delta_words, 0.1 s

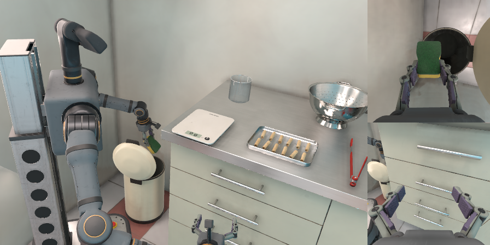R 151 824 822, 25 7 97, 96 -13 -24, 106. L -149 1020 1608, 19 96 19, -40 25 -88, 47. Camera 1543, 2 49 87, 100 -5 0

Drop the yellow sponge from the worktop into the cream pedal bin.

R right 0 tipaway 0 L left 32 down 57 away 11 ccw 1 close 1
